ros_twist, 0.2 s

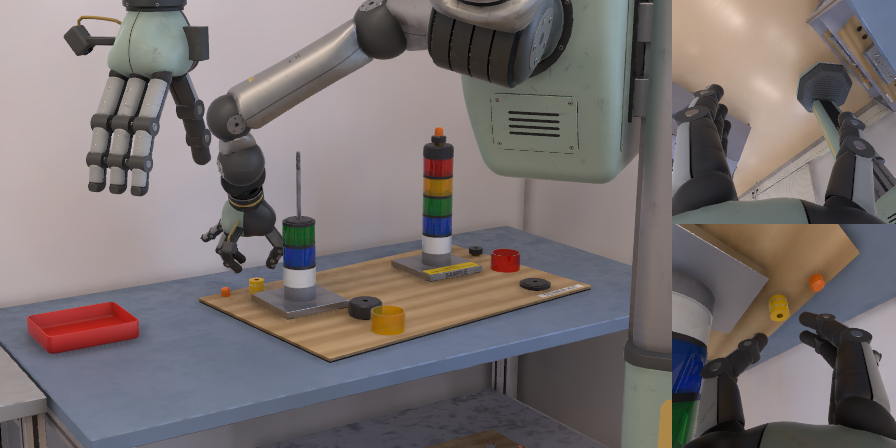R 650 -328 74, 18 -51 -84, 98 17 10, 37, tips 0 -28 145, 23 26 147, 0 26 146, -23 99 132. L 338 447 405, 0 0 -100, 0 -100 0, 126, tips 0 76 145, 23 -74 147, 0 -74 147, -23 -74 147. Base. Camera -246 1357 608, 39 -89 -24, -92 -40 0

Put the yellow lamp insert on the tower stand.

right_twist: {linear: {x: 0.001, y: 0.001, z: -0.101}, angular: {x: 0.00, y: 0.00, z: 0.00}}
right_gripper: {position: 0.032}
right_thumb: {thumb_x: 0.000, thumb_y: 0.011, thumb_z: -0.005}
right_index: {index_x: 0.000, index_y: -0.006, index_z: -0.005}
right_middle: {middle_x: 0.000, middle_y: -0.005, middle_z: -0.005}
right_ring: {ring_x: 0.000, ring_y: -0.008, ring_z: 0.004}
left_twist: {linear: {x: 0.000, y: 0.000, z: 0.000}, angular: {x: 0.00, y: 0.00, z: 0.00}}
left_gripper: {position: 0.126}
left_thumb: {thumb_x: 0.000, thumb_y: 0.000, thumb_z: 0.000}
left_index: {index_x: 0.000, index_y: 0.000, index_z: 0.000}
left_middle: {middle_x: 0.000, middle_y: 0.000, middle_z: 0.000}
left_ring: {ring_x: 0.000, ring_y: 0.000, ring_z: 0.000}
cmd_vel: {linear: {x: 0.000, y: 0.000}, angular: {z: 0.00}}
